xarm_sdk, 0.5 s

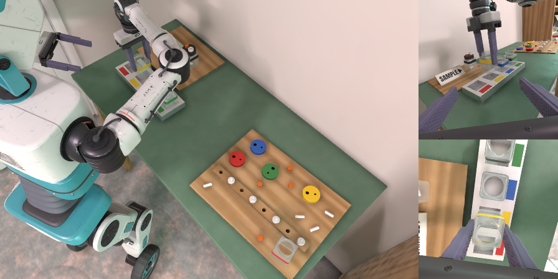R 515 -14 105, 0 0 -100, -91 42 0, 55. L 444 202 118, 33 -92 -21, -94 -33 0, 128. Base. Camera -199 -640 996, 48 23 -84, 43 -90 0
right.set_servo_cartesian([515.2, -13.7, 104.8, -180.0, -0.1, -114.9])
right.set_gripper_position(366)
left.set_servo_cartesian([444.2, 202.2, 118.4, -180.0, -77.9, -70.5])
left.set_gripper_position(850)
base.move(0.0, 0.0, 0.0)

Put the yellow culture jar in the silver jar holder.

right.set_servo_cartesian([515.6, -13.2, 82.7, -180.0, 0.0, -114.9])
right.set_gripper_position(327)
left.set_servo_cartesian([444.1, 202.3, 118.4, -180.0, -77.9, -70.5])
